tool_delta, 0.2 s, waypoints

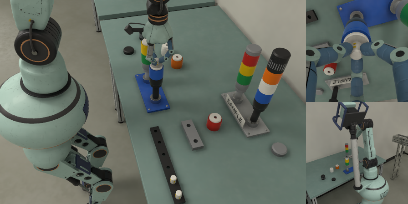R 20 594 759, 0 100 0, 51 0 86, 11, tips 0 -15 144, 12 6 143, -11 6 143. Base. Camera 804, 1 73 69, 100 -1 0

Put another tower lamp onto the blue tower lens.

R500500498500500500503t500497500i502501500m498501500 B500500500
